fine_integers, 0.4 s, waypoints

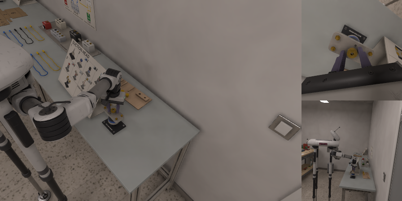R 503 -277 127, -2 1 -100, -42 91 2, 35. Base. Camera -53 -735 935, 64 29 -71, 50 -86 10
50308,-27741,12690,6731,-30547,-275,3497,0,0,0

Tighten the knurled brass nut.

50331,-27759,12701,8604,-30053,-272,3497,-9,-9,1
